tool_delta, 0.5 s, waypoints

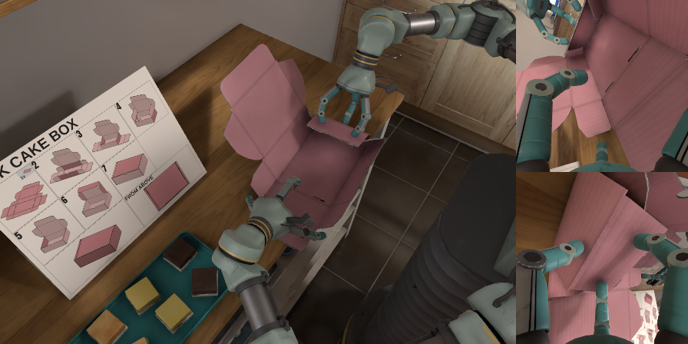R 223 745 755, -23 89 -38, -47 -45 -76, 73, tips 0 -34 147, 43 25 147, -44 25 146. L 85 757 537, 49 34 80, 65 47 -60, 142, tips 0 112 126, 25 -14 147, -96 -56 128. Base. Camera 1686, 1 78 62, 100 -1 0

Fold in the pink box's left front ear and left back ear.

R500500501500500500501t500500500i501499500m500500501 L496501522499500500500i500500500m499500499 B500500500
